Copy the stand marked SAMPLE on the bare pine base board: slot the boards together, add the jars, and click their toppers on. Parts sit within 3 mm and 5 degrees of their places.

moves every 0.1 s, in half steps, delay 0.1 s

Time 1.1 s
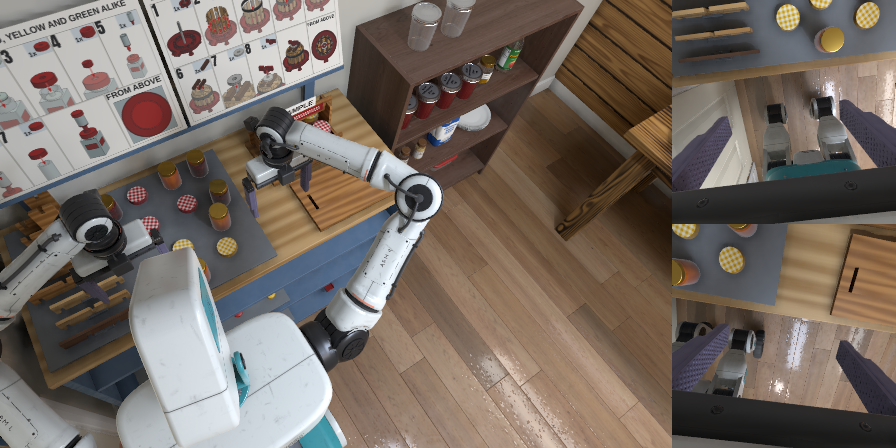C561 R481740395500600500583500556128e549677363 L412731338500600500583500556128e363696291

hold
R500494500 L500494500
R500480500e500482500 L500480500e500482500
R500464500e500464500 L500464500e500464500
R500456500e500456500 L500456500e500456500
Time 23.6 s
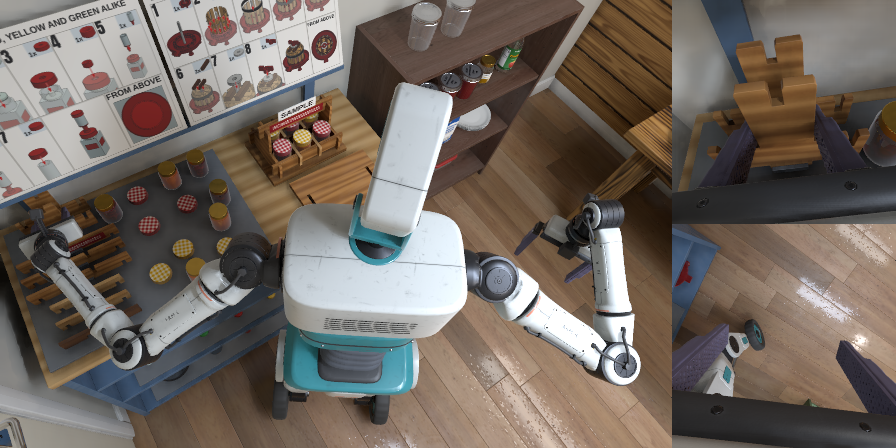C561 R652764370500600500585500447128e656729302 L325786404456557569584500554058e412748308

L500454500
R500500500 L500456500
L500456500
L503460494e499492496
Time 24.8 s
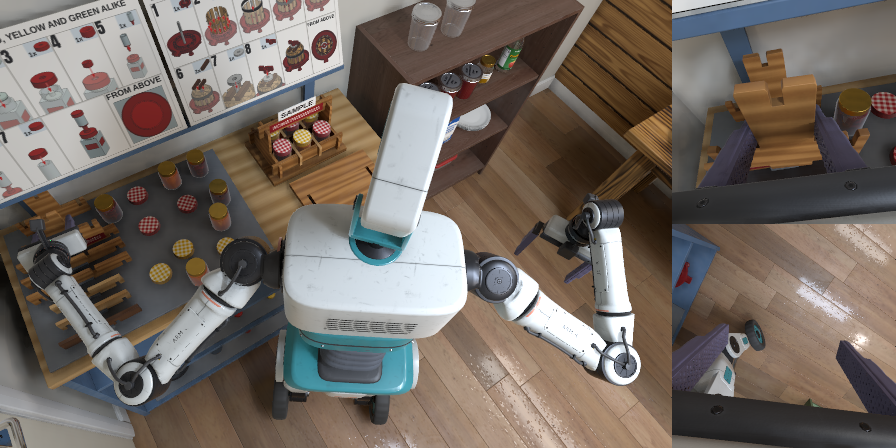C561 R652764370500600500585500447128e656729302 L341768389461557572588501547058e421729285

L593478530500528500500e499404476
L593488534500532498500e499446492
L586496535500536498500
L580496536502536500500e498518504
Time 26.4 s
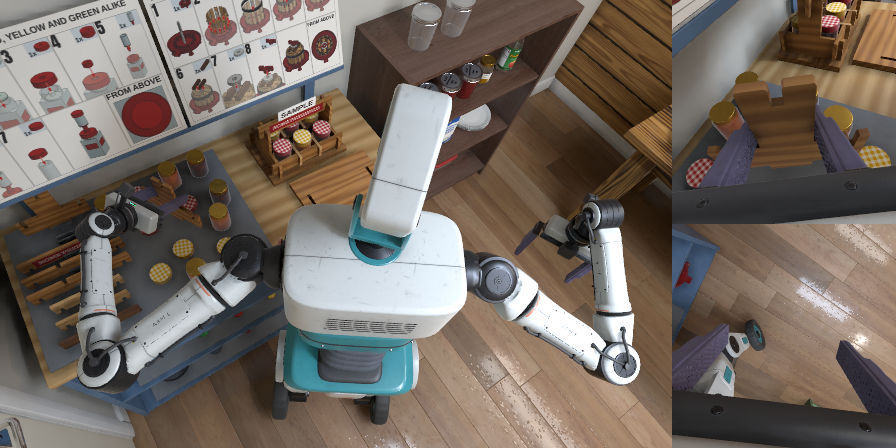C561 R652764370500600500585500447128e656729302 L416764415540558571587500451058e409722295

L600500520500530500500
L601498514500528500500e475502537
Re500492498 L601496512500528500500
L601498516500528498500
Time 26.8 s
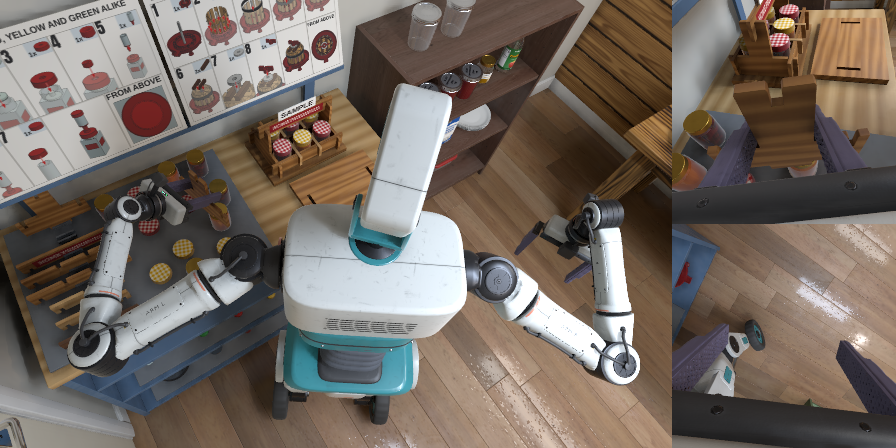C561 R652764370500600500585500447128e656729302 L438764418554558560574500433058e403721304

L598500522500526498500
L598502524500518500500
L600504526502512500500
L597506528502508500500
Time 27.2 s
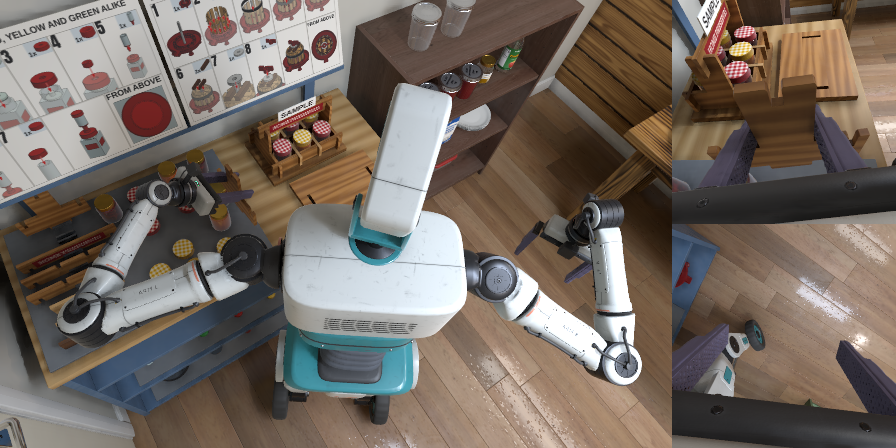C561 R652764370500600500585500447128e656728302 L460764423564558550562500421058e396716319

L593508528500506500500
L593510528500504500500
L593512530500504500500
L593514534500506500500
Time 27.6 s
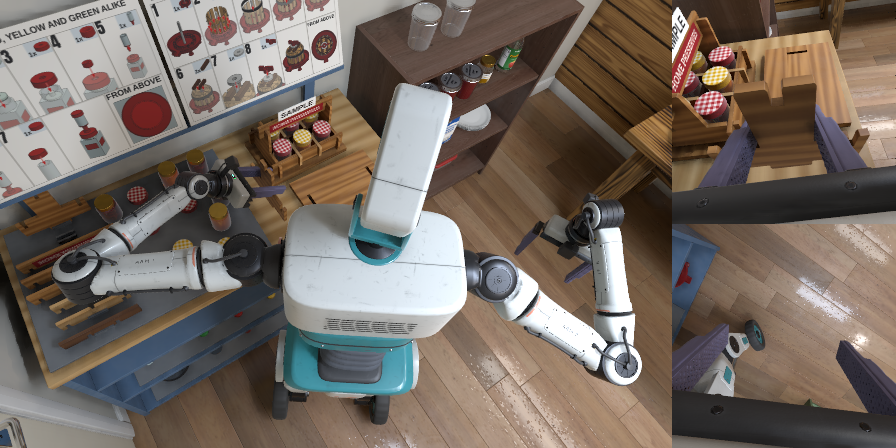C561 R652764370500600500585500447128e656728302 L482766429566558547558500418058e392710342

L590512537500506498500e512478630
Re500500502 L587510543500504498500
L585508547e537488623
L587510549
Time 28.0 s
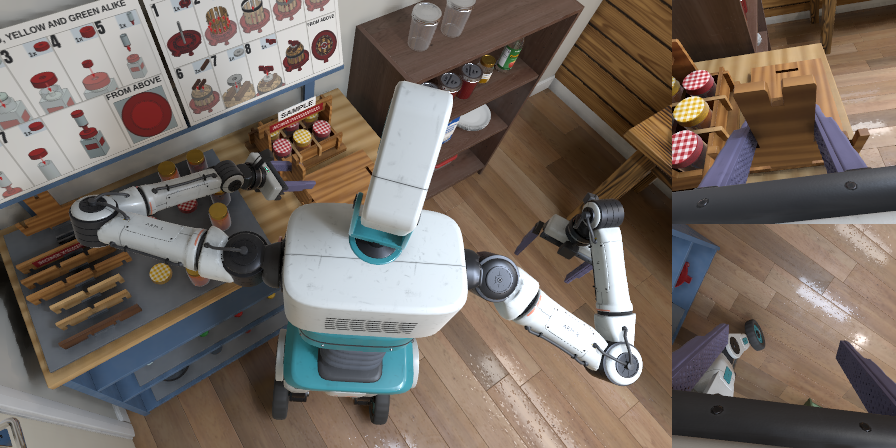C561 R652765370500600500585500447128e656728302 L502769437569558544554500416058e397707370

L588510551502500500500
L584514553
L582512554
L580512554
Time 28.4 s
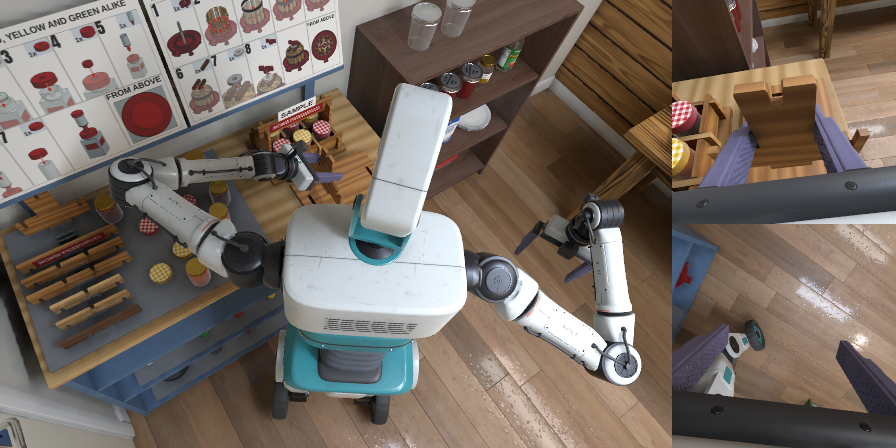C561 R652764370500600500585500447128e656728302 L521772448569558543553500415058e410712392

L578516556
L578520558
L578524558
L578528558
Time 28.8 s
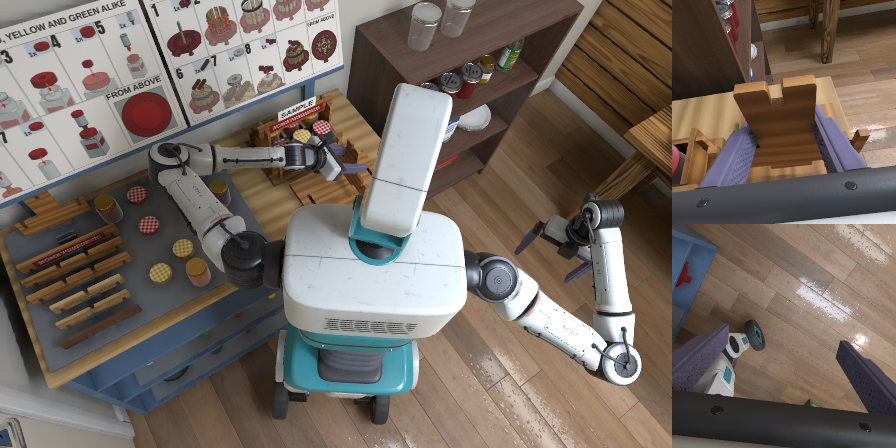C561 R652764370500600500585500447128e656728302 L539776459569558543553500415058e427718406

L568528553e577520542
L551526541
L531518528
L510508515
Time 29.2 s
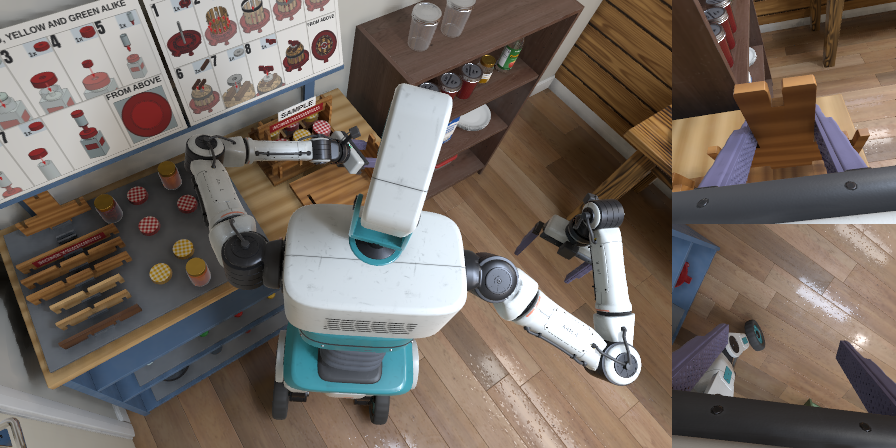C561 R652764370500600500585500447128e656729302 L553782468569558543553500415058e440721412

L499500506500498500500
hold
L498500502
hold
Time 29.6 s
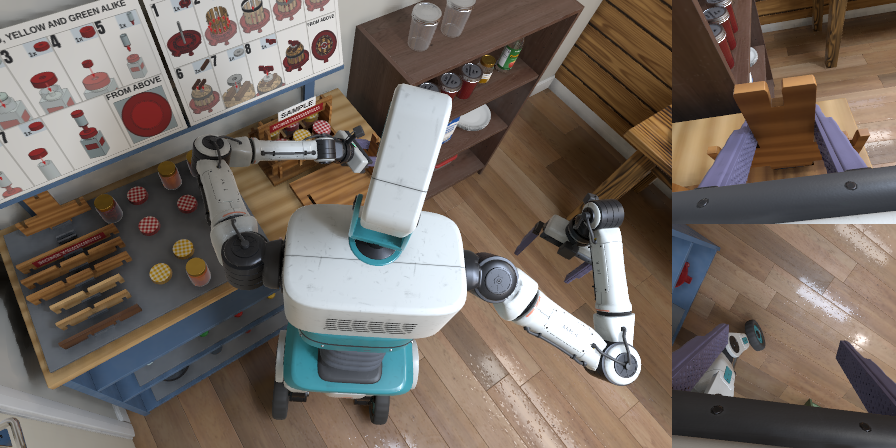C561 R652764370500600500585500447128e656729302 L554783469569558544554500416058e441721413

L498500502
L498500502
L498500502
hold
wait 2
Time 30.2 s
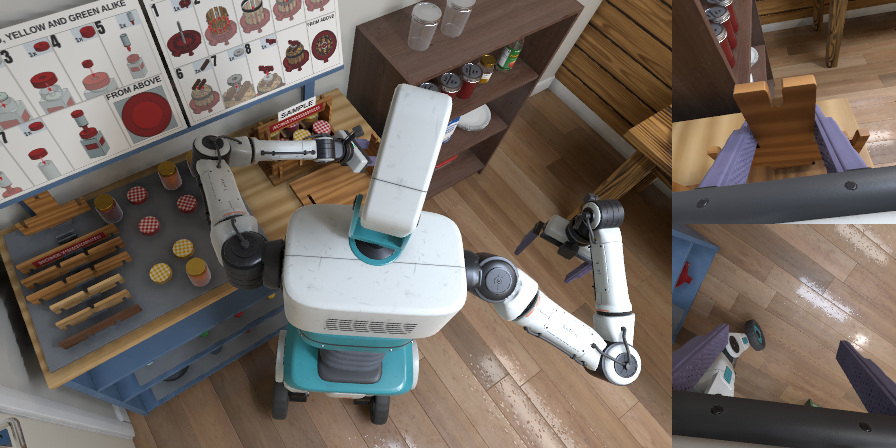C561 R652764370500600500585500447128e656729302 L554783469569558544554500416058e440721413

L502500500
L504500499500498498500
L505500495
hold
L502500498
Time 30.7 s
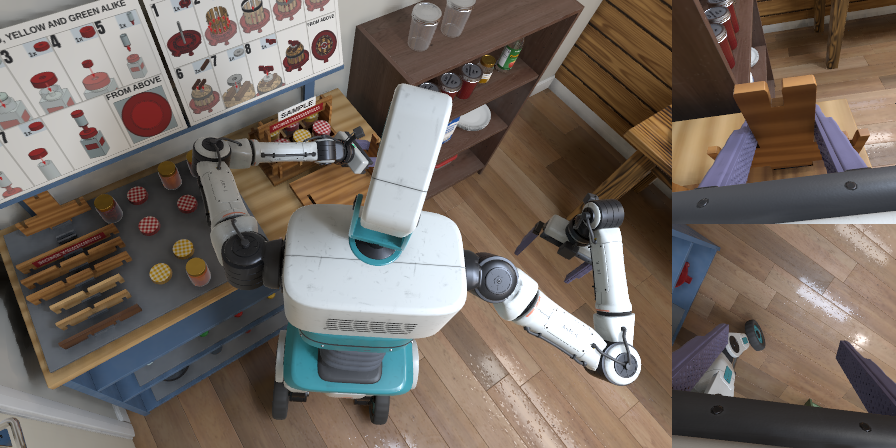C561 R652764370500600500585500447128e656729302 L554783469569557545555500416058e440723412

hold
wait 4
L502498498
hold
hold
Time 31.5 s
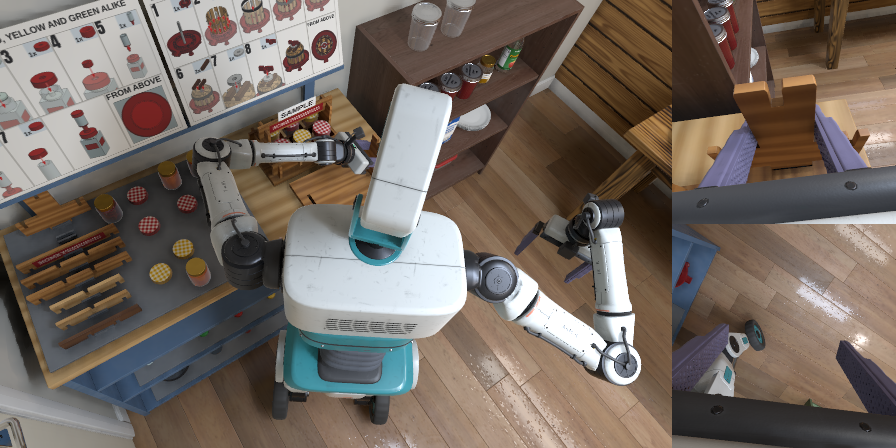C561 R652764370500600500585500447128e656729302 L555783469569557545555500416058e441723412

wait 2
L498504500
L498506500
L498508500
L498506500
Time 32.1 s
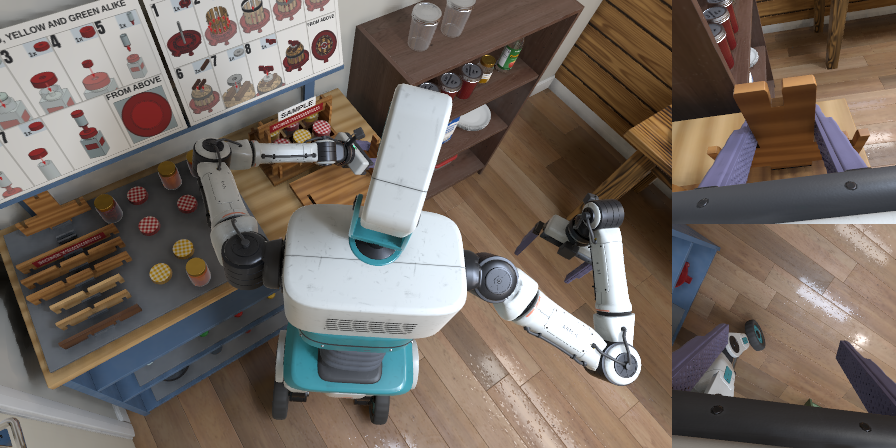C561 R652764370500600500585500447128e656729302 L555784468569557545555500416058e441724412

L500506500
L500506500
L500506498
L500506498
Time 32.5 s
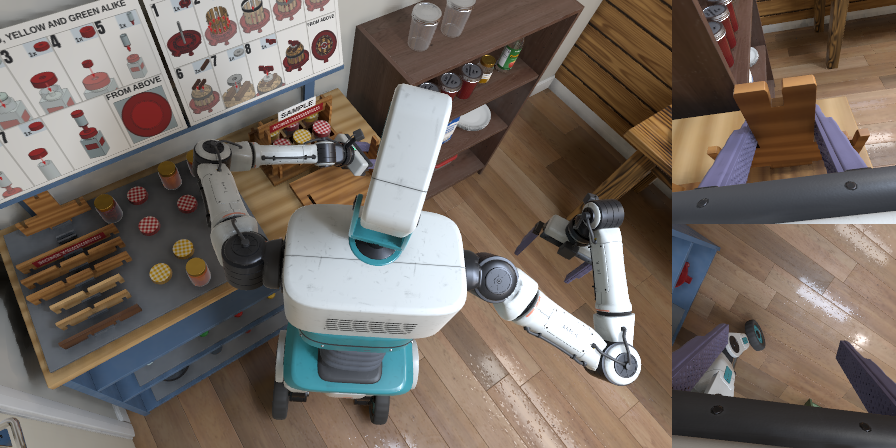C561 R652764370500600500585500447128e656729302 L554785468569557545555500416058e441725412

L500506498
L500506498
L500506498498500500500
L500508498
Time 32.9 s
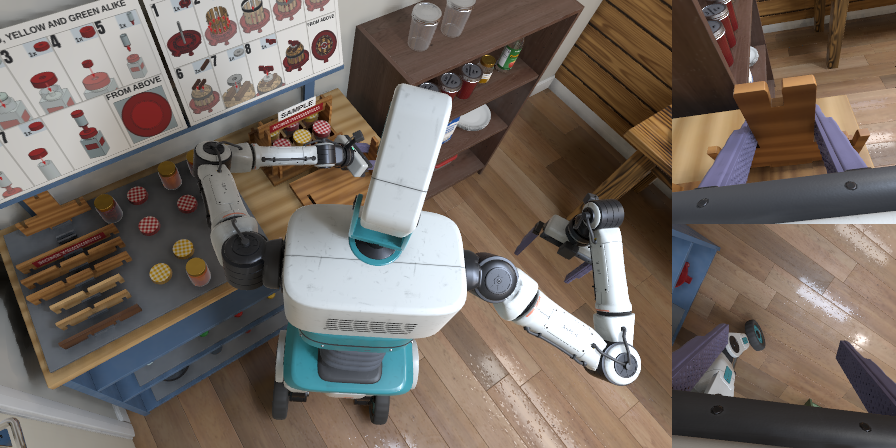C561 R652764370500600500585500447128e656729302 L554786468569557545555500416058e441726412

L500508498
L500508498
L500506498
L500506498
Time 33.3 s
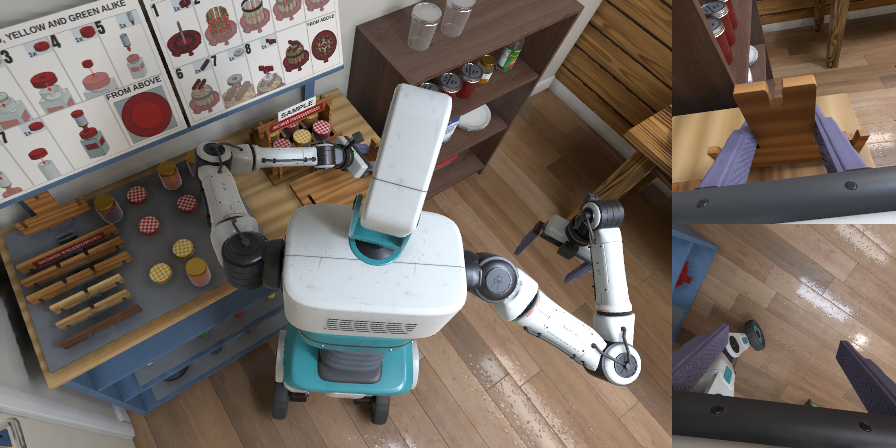C561 R652764370500600500585500447128e656729302 L554788469569557545555499416058e441727411

L500508498
L500510498
hold
hold
L500512498
L500516498
L500518498
L500520500
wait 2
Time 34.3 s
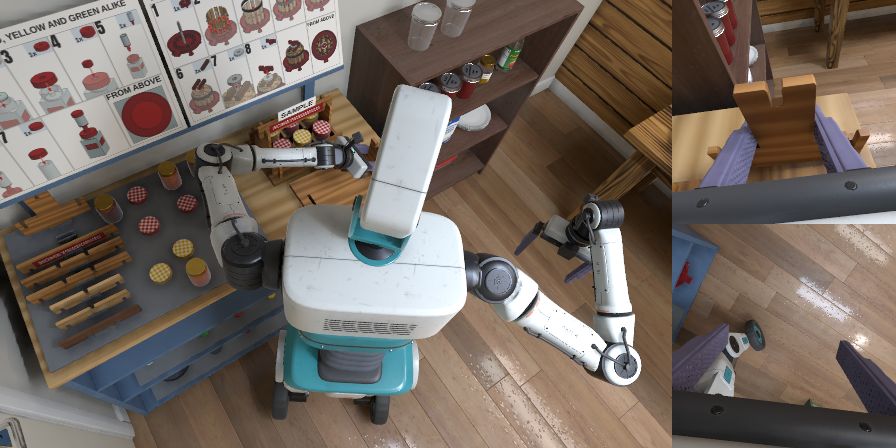C561 R652764370500600500585500447128e656729302 L554788469569557545555499416058e441727411

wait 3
L500514498
L500510498
L500504498
L500500498
L500496498
L500494498
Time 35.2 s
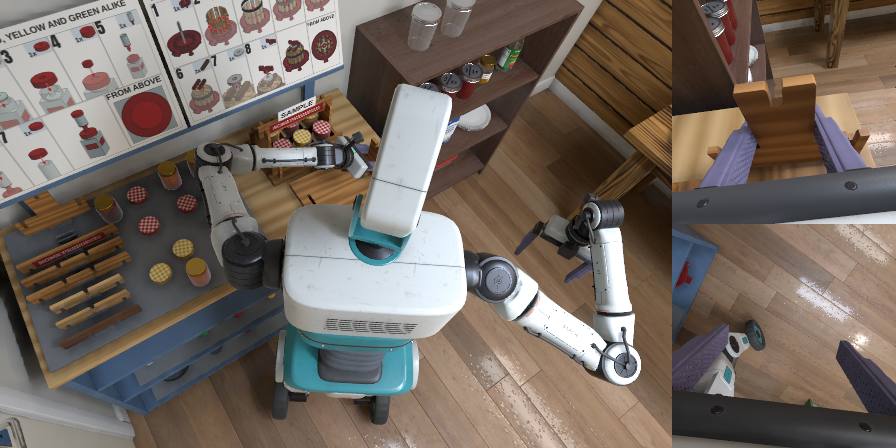C561 R652764370500600500585500447128e656729302 L554788469569557545555500416058e441727411

hold
L500496500
hold
L500498500
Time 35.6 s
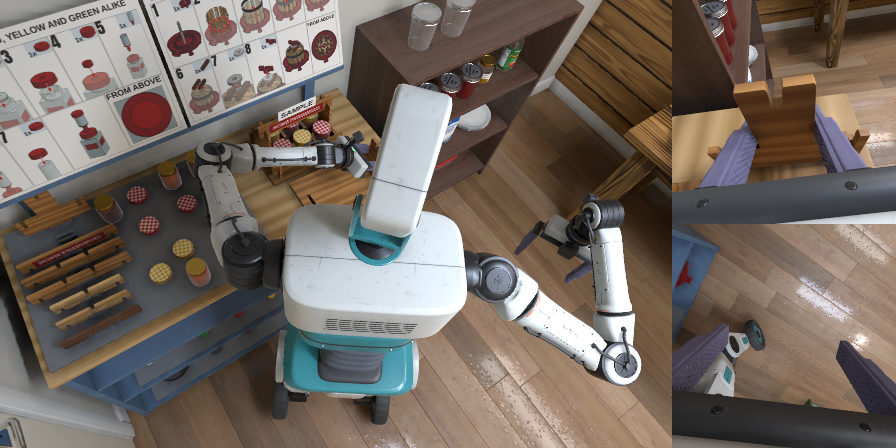C561 R652764370500600500585500447128e656729302 L554787468569557545555499416058e441726412

hold
hold
L500502500
L498508502
L498512502
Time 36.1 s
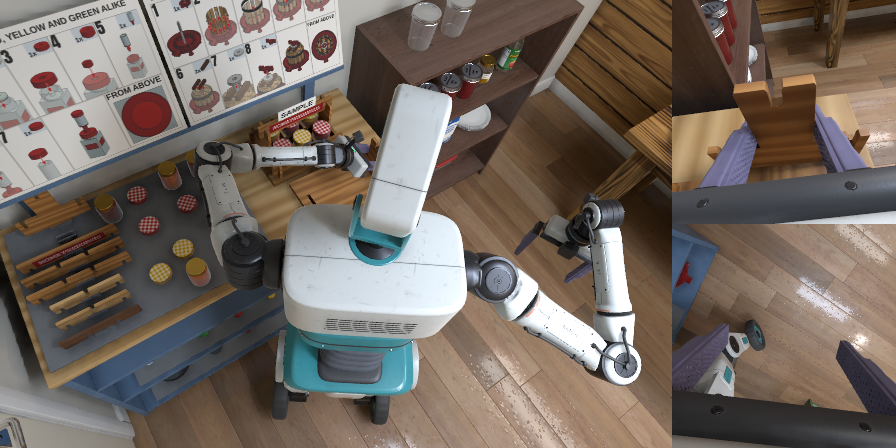C561 R652764370500600500585500447128e656729302 L554788469569557545555499416058e441727412

L498514500
L500520500
L500526500
L500532500
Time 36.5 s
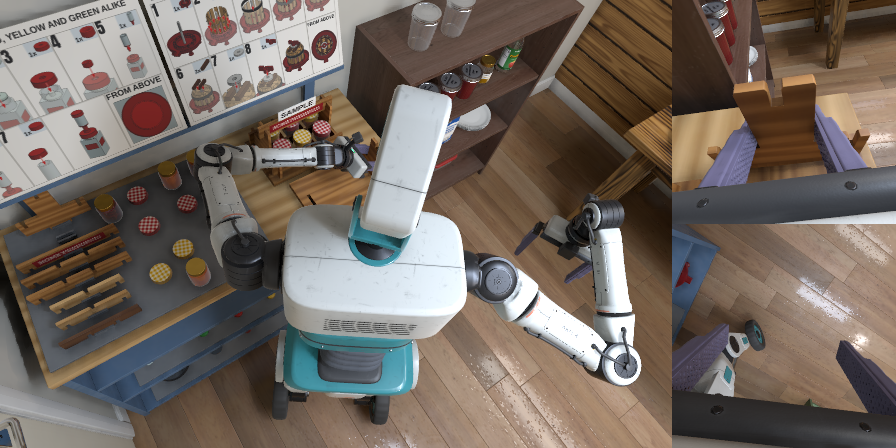C561 R652764370500600500585500447128e656729302 L554788469569556545555500416058e441727411

L500536498
L498538498
hold
hold
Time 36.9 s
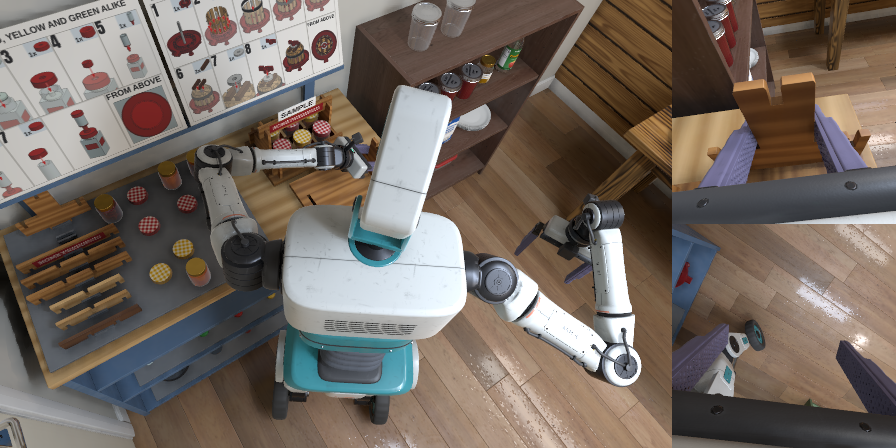C561 R652764370500600500585500447128e656729302 L555788469570556546555500416058e441728411

L496520498
L497506496496498501517e500490502
L497502496
hold
hold
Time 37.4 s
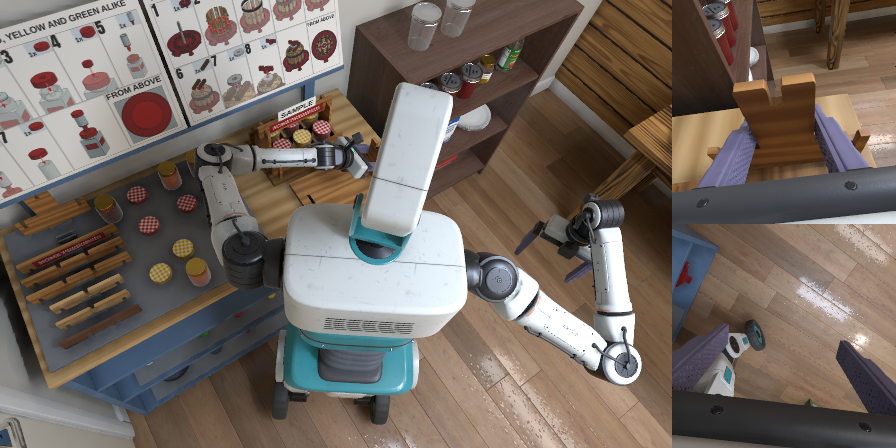C561 R652764370500600500585500447128e656728302 L554788468569556545555499417075e441727411

L498498500500500502508
L487486492
L470472480500500500507
L452460468
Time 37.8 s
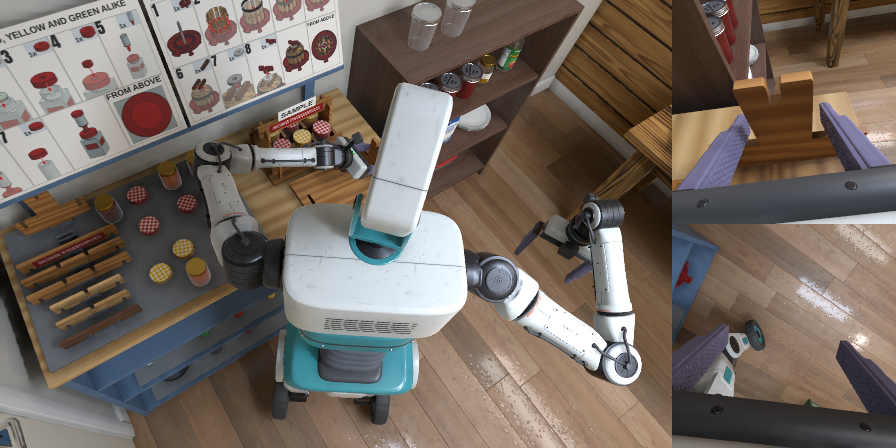C561 R652764370500600500585500447128e656728302 L552786467568557545555500417090e437725410

L437456458
L427458453498498502500
L421466452496496503500
L417472454495496505500
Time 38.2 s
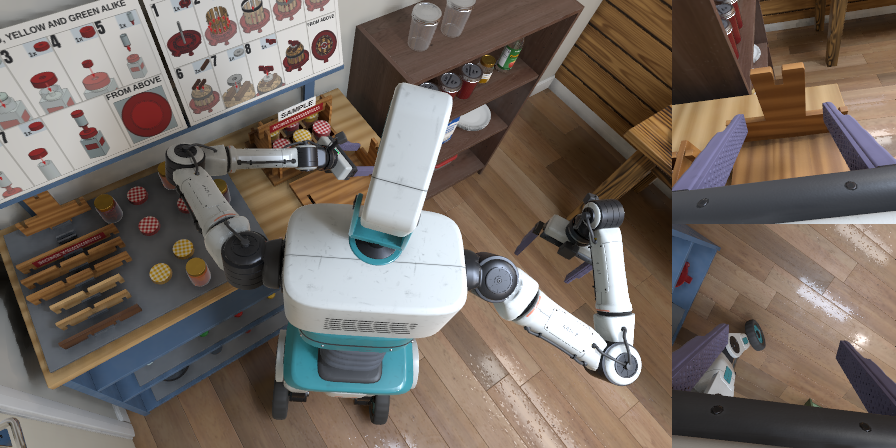C561 R652764370500600500585500447128e656728302 L538777458567558546557499418090e421719401

L413478455497496506500
L413480455498496504500
L413482457498494504500
L412486459495494505500e443466420
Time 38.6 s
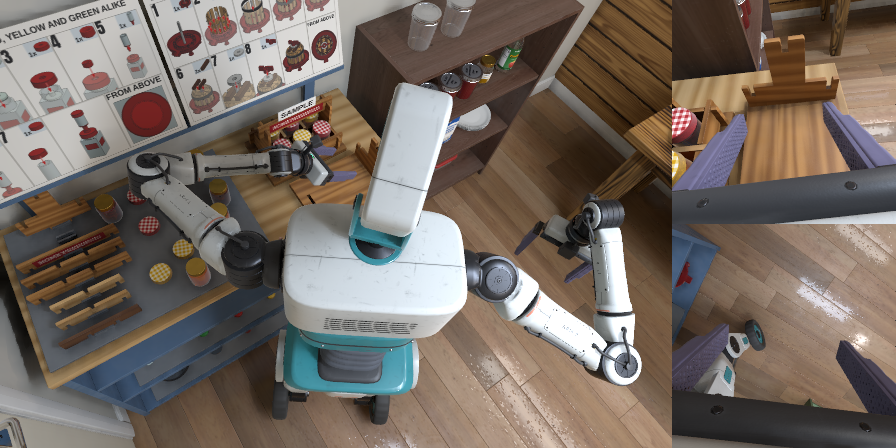C561 R652764370500600500585500447128e656728302 L519771448564561547560500420090e406713386

Re500500502 L410488459495496505500
L408490459495494505500
L408494459495490505500
L406492464493486505500
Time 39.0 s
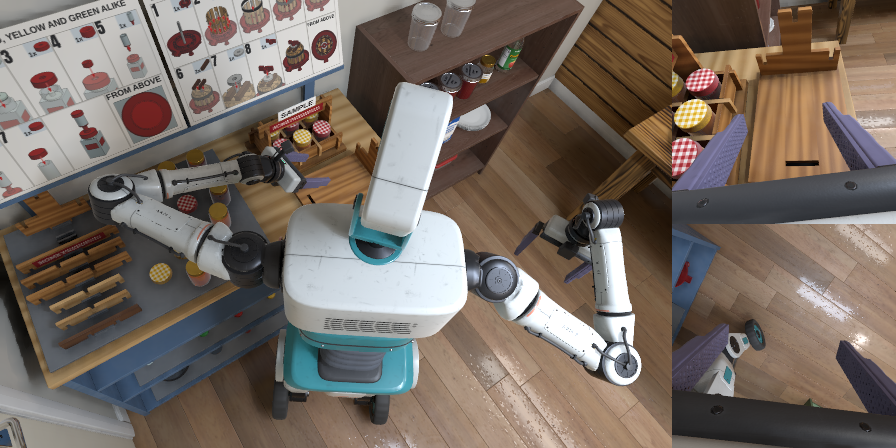C561 R652764370500600500585500447128e656728302 L499769439559565549564500423090e395708365

L401494470493482507500
L398496475493480507500
L398498477491480507500
L398498477491480507500e504514406
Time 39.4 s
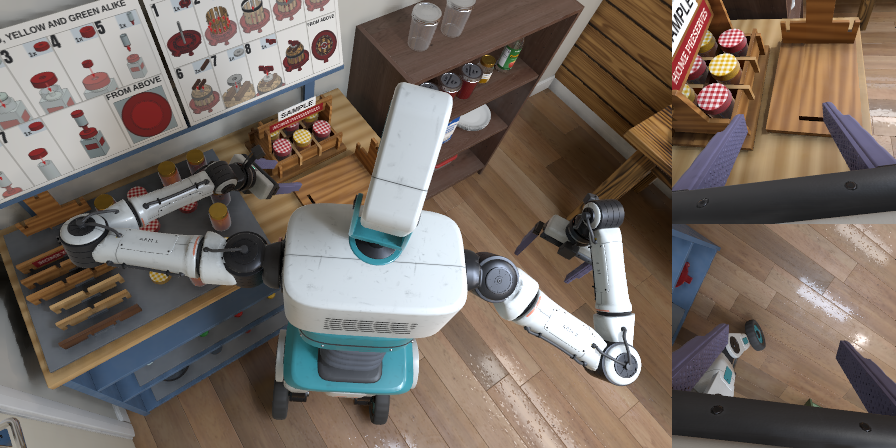C561 R652764370500600500585500447128e656728302 L477767433549569553574499433090e392709341

L396498477491480507500
L396500475491480507500
L395502473491480507500e518510420
L397502471493476505500
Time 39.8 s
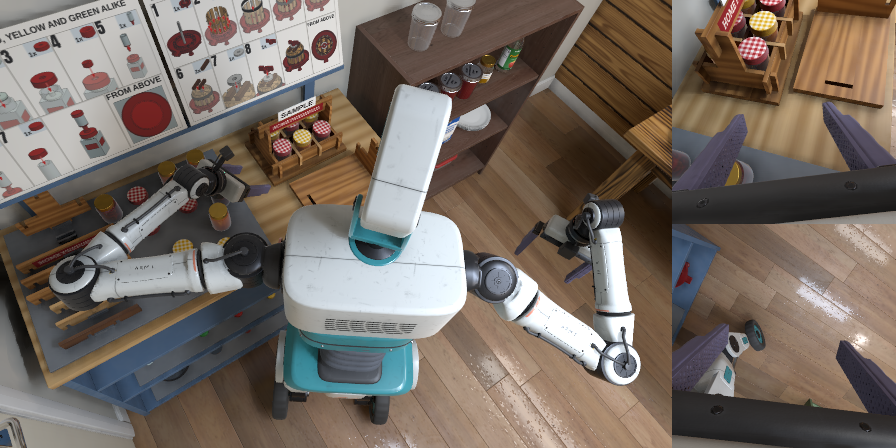C561 R652764370500600500585500447128e656729302 L455767427537575555583499444090e394712322

L399504469494474503500
L401508470494472503500e526508437
L402508474496472503500
L402508474496472503500
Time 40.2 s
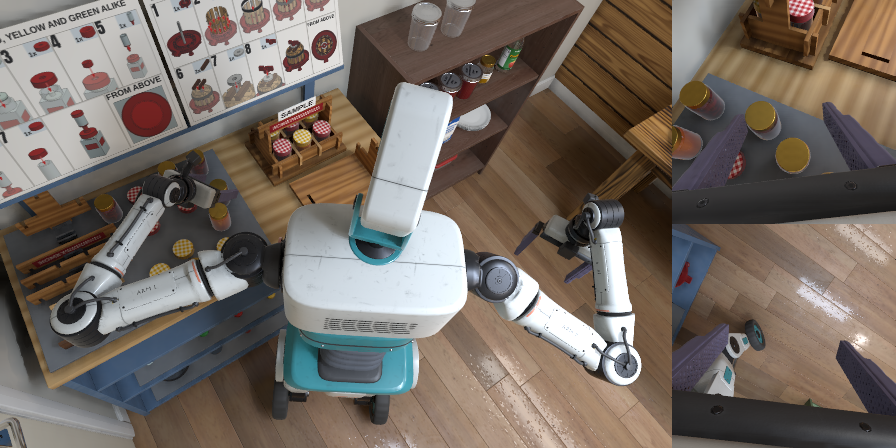C561 R652764370500600500585500447128e656729302 L433768421524578558592499462090e400713307

L403506472494470501500e523504461
L403504472494470501500
L401504472496472501500
L401506468496472503500e515500478
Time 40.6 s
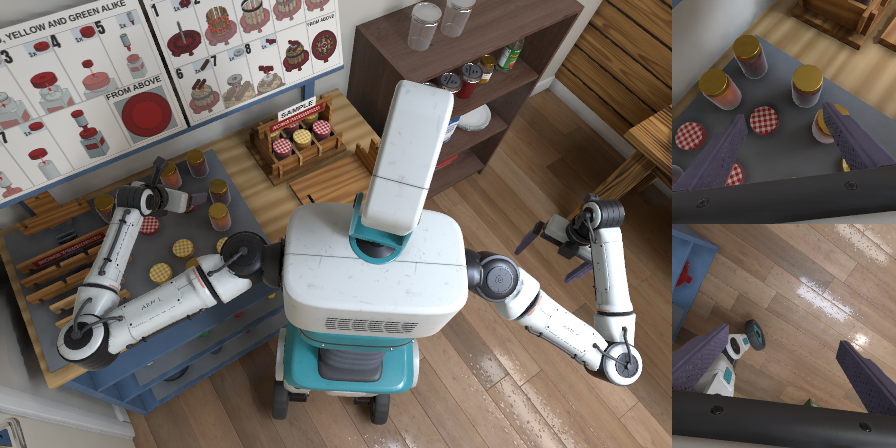C561 R652764370500600500585500447128e656728302 L411769415511580558599499483090e405713299

Re503506504 L403506468496470503500
L403506470502470502500e517506480
L401506470508472503500
L401506468510472503500
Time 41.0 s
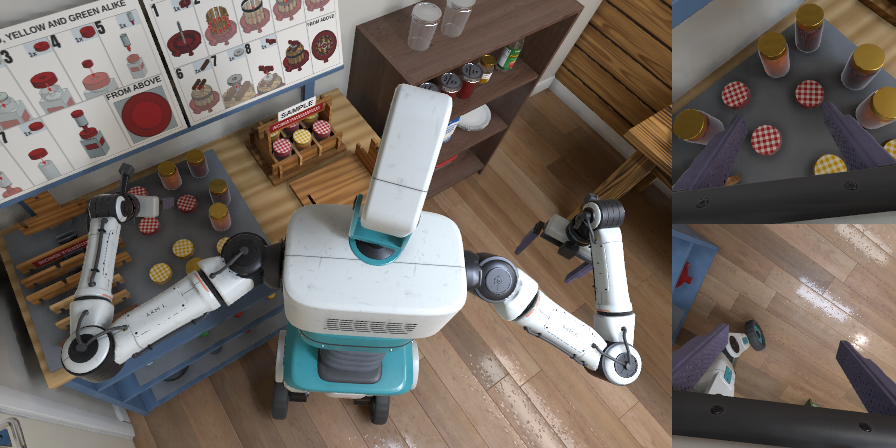C561 R652764370500600500585500447128e656728302 L389770408497581559600500505090e408714294

L401502466510472503500e521516478
L401502466510472503500
L399502467510472503500
L399504471510472503500e507516495
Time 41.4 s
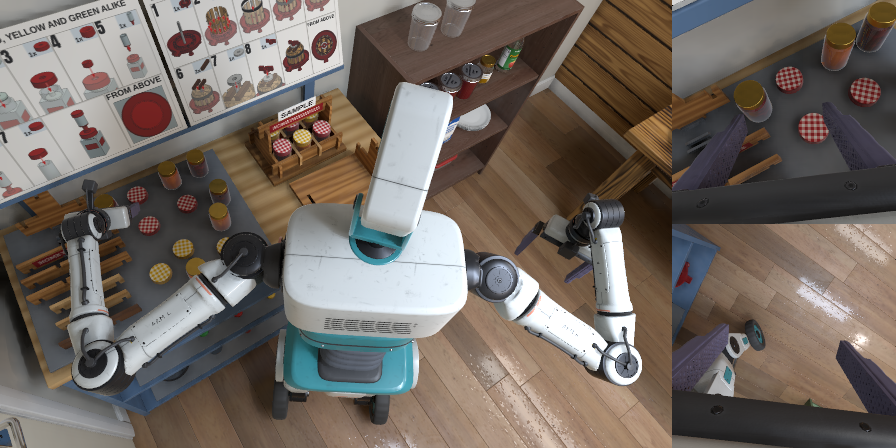C561 R652764370500600500585500447128e656728302 L367771401483576563597501525090e412717291

L398506475512470503500
L397508485513472506500
L398510497515478510500
L400514514517482510500e482536532
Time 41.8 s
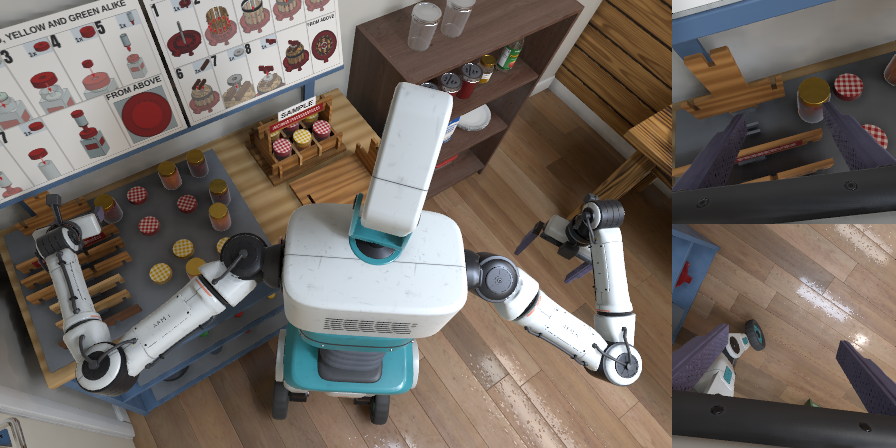C561 R652764370500600500585500447128e656728302 L345773397468569565590500545090e411721293

L406518527517486510500
L426516527513490510500
L449510522509492507500
L474504511505494505500
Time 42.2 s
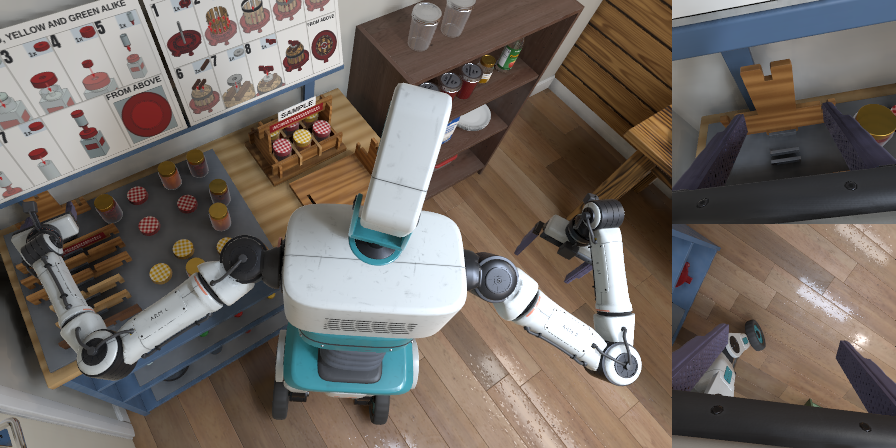C561 R652764370500600500585500447128e656728302 L326776401458559568585500553090e406728301

hold
L500500500
hold
hold
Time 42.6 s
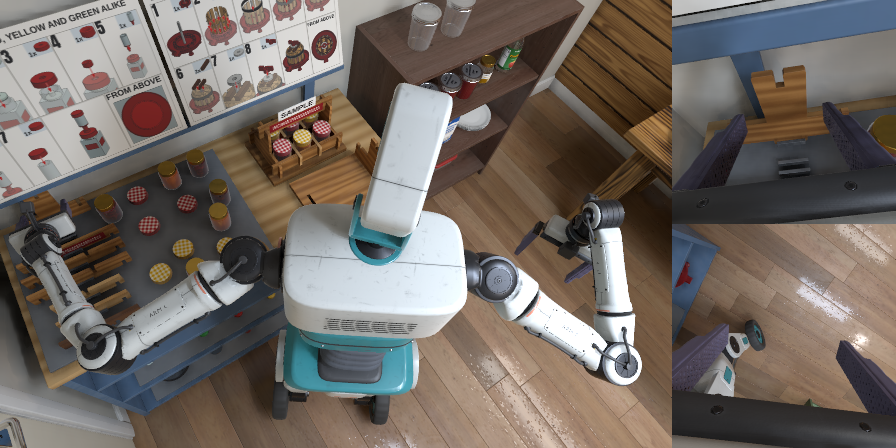C561 R652764370500600500585500447128e656728302 L324776402455558568584500554090e406728302

hold
L500500502
hold
L500500502
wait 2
L497506508
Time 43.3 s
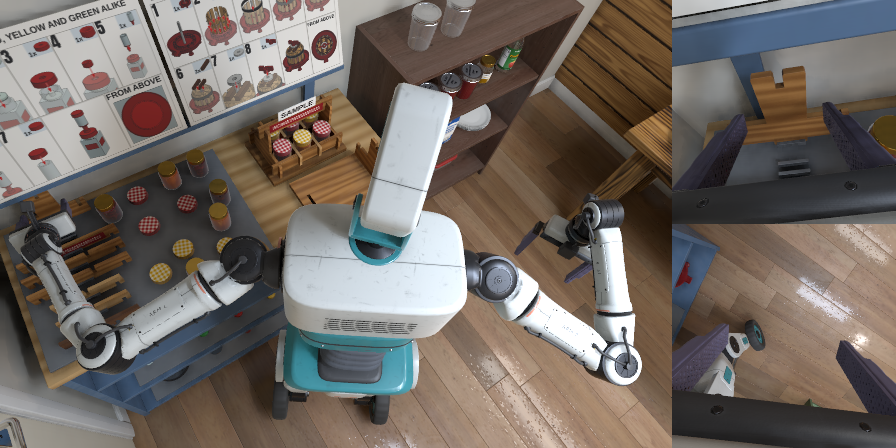C561 R652764370500600500585500447128e656728302 L324776403455558568584500554090e406728302

L490514515
L485522524
L480528532
L480528534
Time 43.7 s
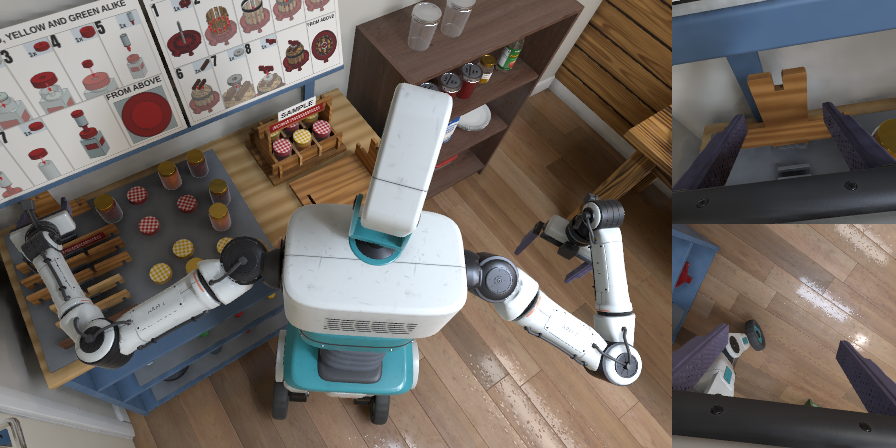C561 R652764370500600500585500447128e656728302 L322780407456558569584500554090e403729308

L480526532
L483522526500502500500
L487516521
L493510509
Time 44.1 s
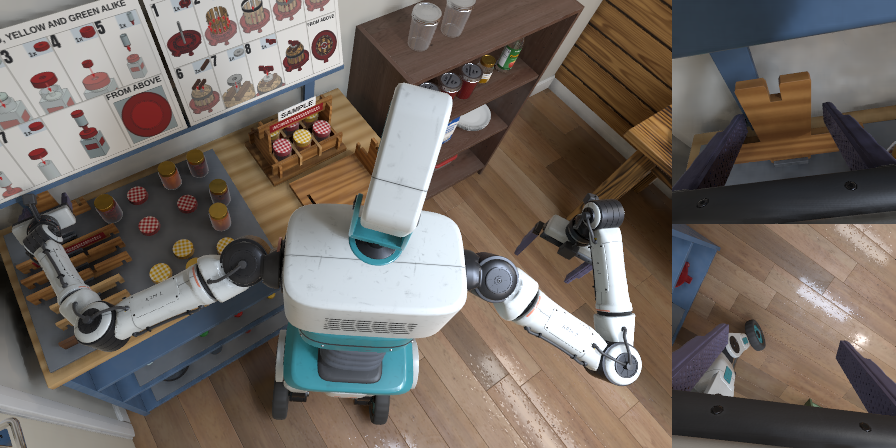C561 R652764370500600500585500447128e656728302 L318785413456558569585500553090e400731316

L498504502
hold
L500498500500500500460
L500500500500500500460
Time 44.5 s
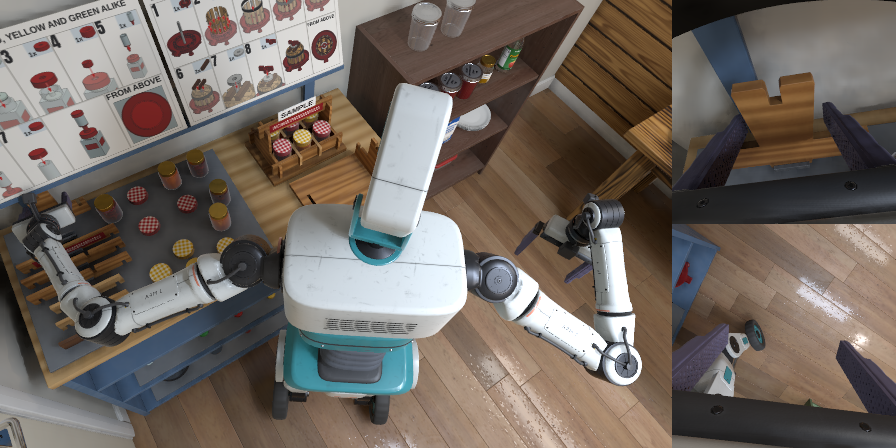C561 R652764370500600500585500447128e656728302 L317786414456558569585500553090e400731316

L500500500500500500460
L500500500500498500460
L500500500500500500460
L500500500500500500490
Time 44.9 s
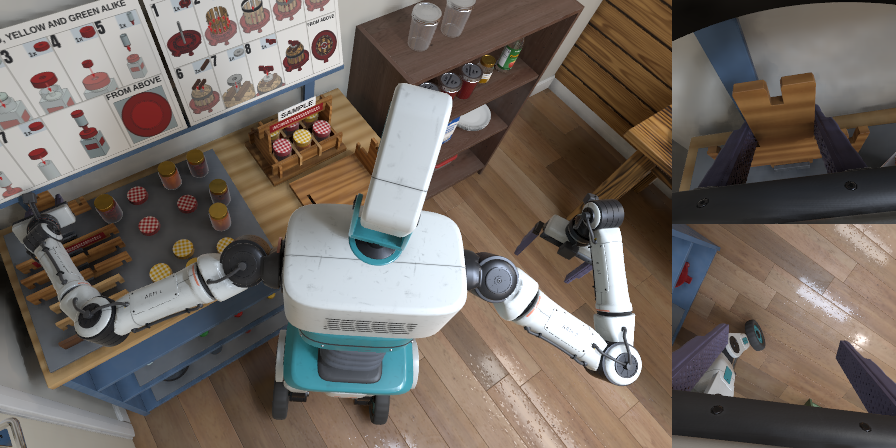C561 R652764370500600500585500447128e656728302 L318786414456558569584500553058e400731316

L500500500500500500490
L500500500500500500490
hold
hold
hold
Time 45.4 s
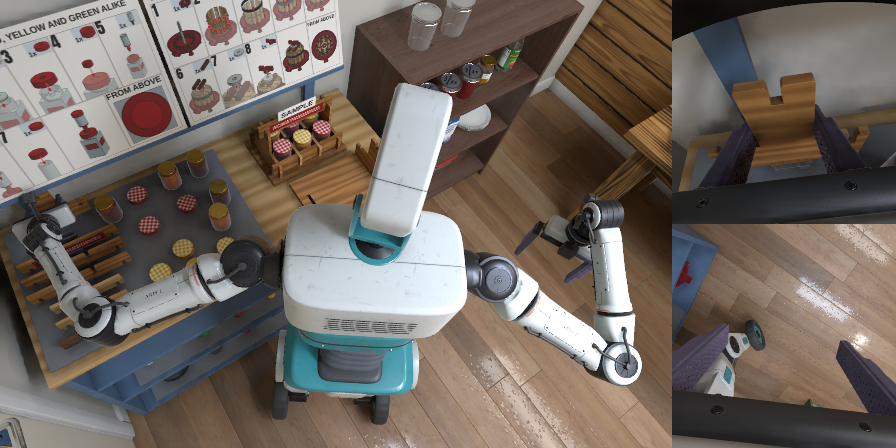C561 R652764370500600500585500447128e656728302 L317786414456558569584500554058e400731316

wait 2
L500490500
L500480500
L500474500
L502476498
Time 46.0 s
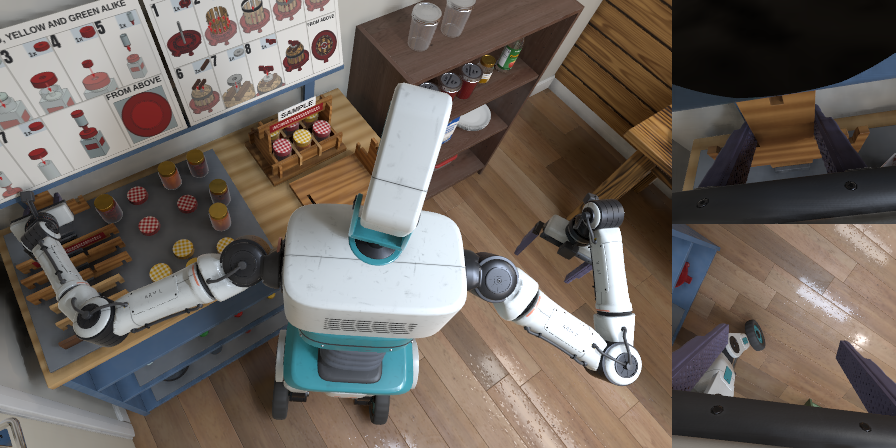C561 R652764370500600500585500447128e656728302 L317783414456558569584500554058e400729315

L512476485
L524474467e520500456
L534460452
L542448441
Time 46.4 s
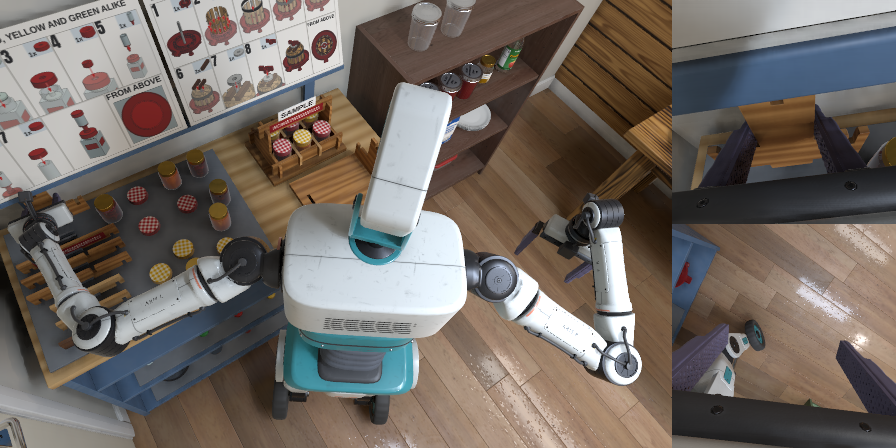C561 R652764370500600500585500447128e656728302 L322776408456558569584500554058e403728307

L549460431
L555480426
L563488431502506500500
L569486446502512500500
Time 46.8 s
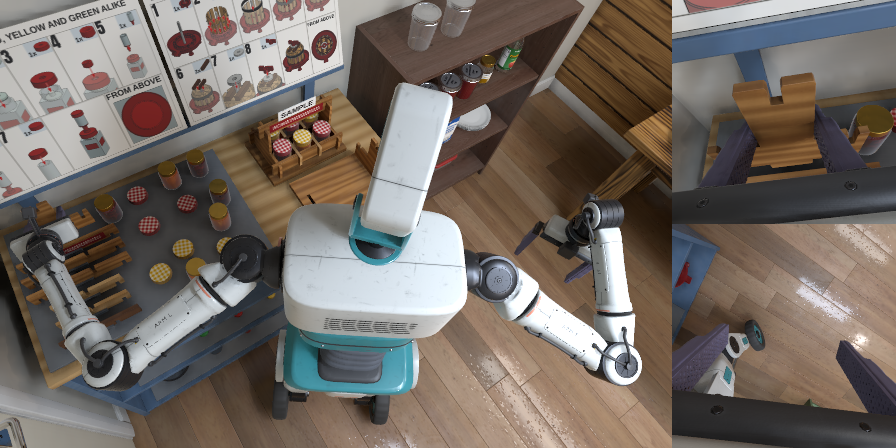C561 R652764370500600500585500447128e656728302 L334770392456557569585501553058e415726290

L579482478500520500500
L590478509500526498500e524468471
L593480530500530498500e507440479
L592484538500532498500e499446488
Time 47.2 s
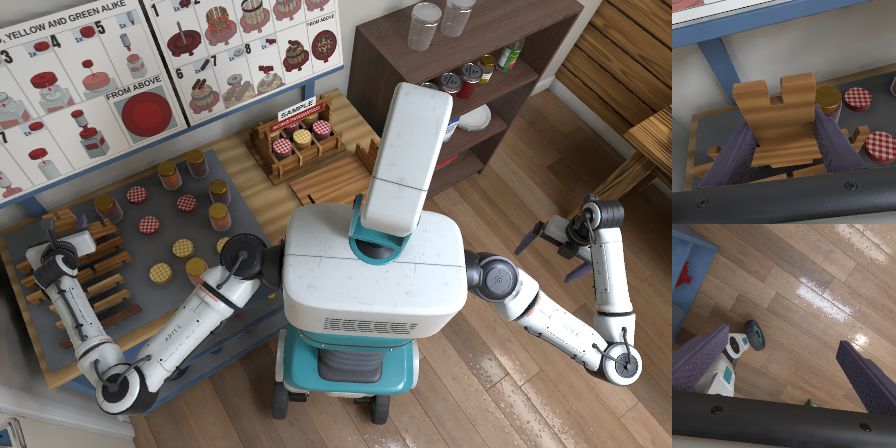C561 R652764370500600500585500447128e656728302 L352766392469557576593501538058e421720282

L588490539500534500500
L580496536500536500500
L574498535500536498500
L572496535500534498500
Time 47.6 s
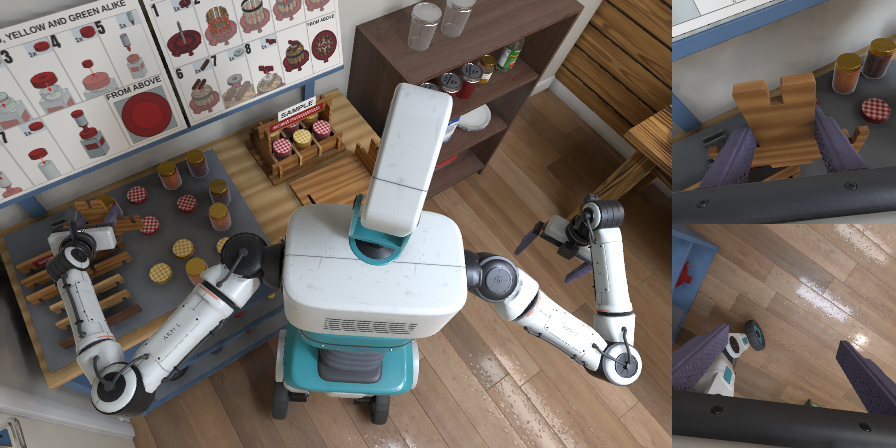C561 R652764370500600500585500447128e656728302 L372764400492558581600500509058e420720283

L570496535500534500500
L568496535500536500500
L568496535500536500500
L569498533500534500500
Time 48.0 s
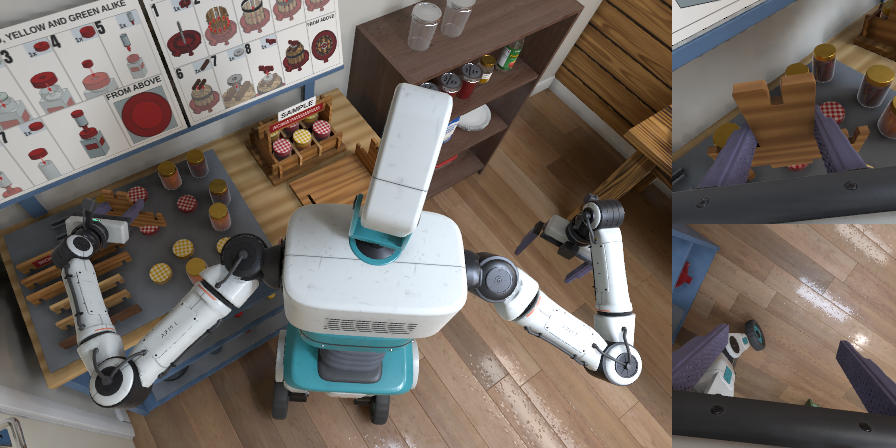C561 R652764370500600500585500447128e656728302 L386763407511558581599501486058e416723287

L573502531500534500500
L577504532500534498500
L587504533500532498500
L597502530500532500500
